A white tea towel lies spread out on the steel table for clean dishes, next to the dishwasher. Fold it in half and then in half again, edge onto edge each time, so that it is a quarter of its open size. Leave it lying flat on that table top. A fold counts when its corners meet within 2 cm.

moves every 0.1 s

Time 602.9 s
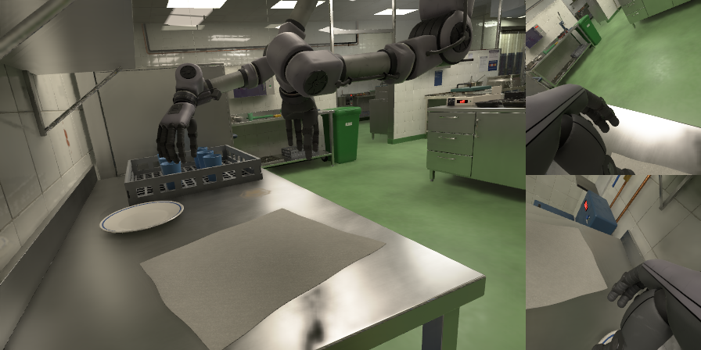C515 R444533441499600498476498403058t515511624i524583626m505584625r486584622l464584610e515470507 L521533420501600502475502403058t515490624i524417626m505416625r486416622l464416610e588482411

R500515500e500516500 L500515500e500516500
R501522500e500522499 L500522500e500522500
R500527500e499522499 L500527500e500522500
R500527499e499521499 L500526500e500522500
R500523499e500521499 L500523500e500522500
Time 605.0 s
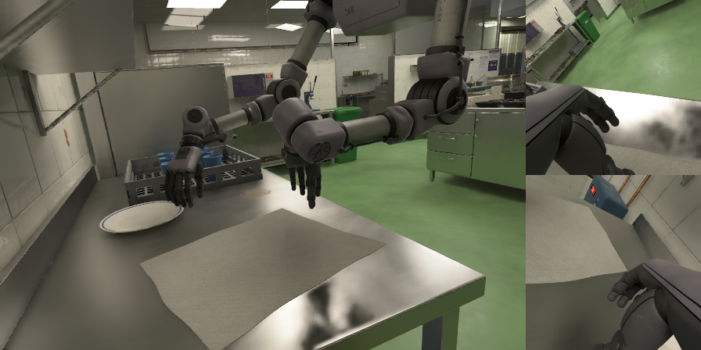C515 R444561440499600498476498403058t515511624i524583626m505584625r486584622l464584610e514500506 L521561420500600502477502403058t515490624i524417626m505416625r486416622l464416610e588512412

B508483532
B511477544
B513473553
B515468561
B518465568
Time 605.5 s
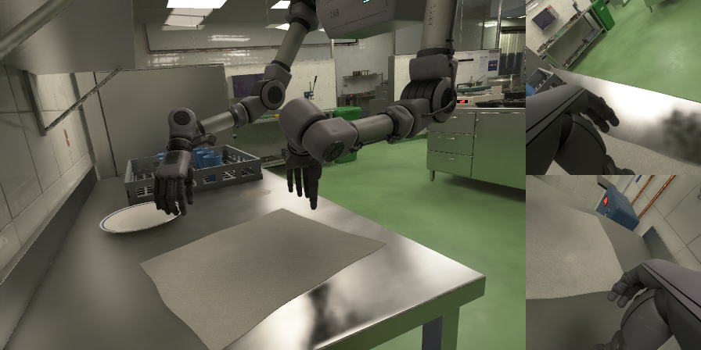C515 R441561426500600498492498400058t515511624i524583626m505584625r486584622l464584610e499500502 L521561418500600502493502400058t515490624i524417626m505416625r486416622l464416610e587512421

B519462574
B521460580
B522458582
B523457584
B522458582
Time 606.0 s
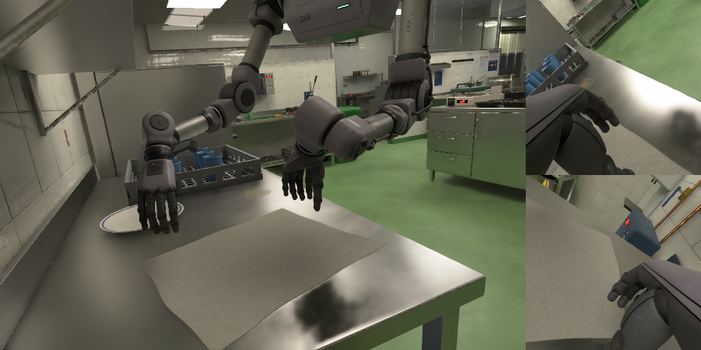C515 R441561400500600498521498402058t515511624i524583626m505584625r486584622l464584610e475499490 L519561416499600502521503402058t515490624i524417626m505416625r486416622l464416610e583512437

B521459581
B521460580
B520462576
B518465569
B516468563
